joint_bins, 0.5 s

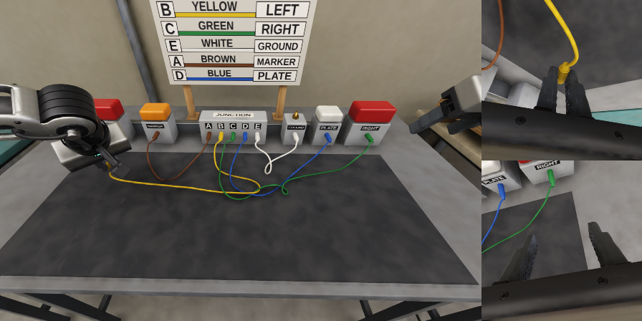R joints 124 83 -108 115 -96 77 34, 449 -384 172, 50 -1 -86, -2 -100 0, 66. L joints 115 59 -124 119 -114 79 103, 457 314 62, 38 32 -87, -64 77 0, 12. Torso joints 349. Base. Head 0 43. Camera 123 0 386, 73 0 -68, 0 -100 0

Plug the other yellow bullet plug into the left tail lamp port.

128 128 128 128 128 128 128 152 127 137 129 124 125 120 107 0 128 128 128 128 128 128
